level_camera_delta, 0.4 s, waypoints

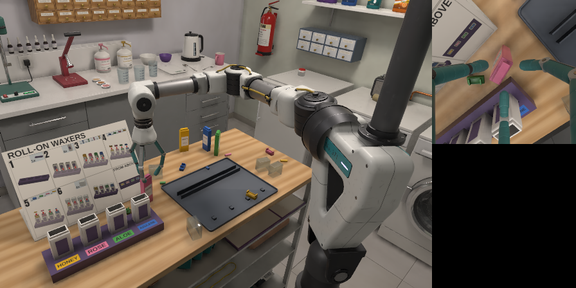R -213 678 939, 0 100 1, 84 0 -54, 51, tips 0 -32 200, 28 16 199, -27 16 199. Base. Camera 811, 3 49 87, 100 -6 0

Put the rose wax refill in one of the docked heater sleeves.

R500519500500500500501t500500500i500500500m500500500 B500500500
